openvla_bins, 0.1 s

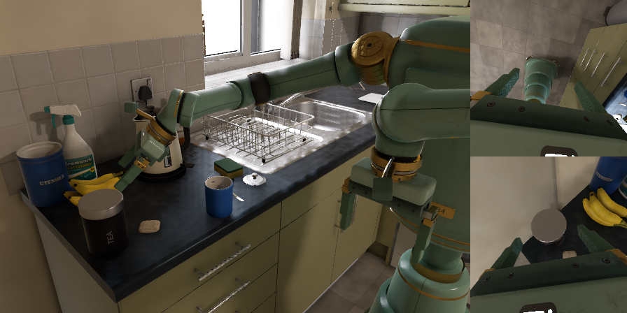R -263 38 846, -69 70 17, -21 -42 88, 110. L 236 131 591, 0 90 43, -71 -30 64, 110. Camera 592, 0 -90 -43

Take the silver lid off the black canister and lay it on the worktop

129 136 132 128 128 128 255 129 136 132 128 128 128 255
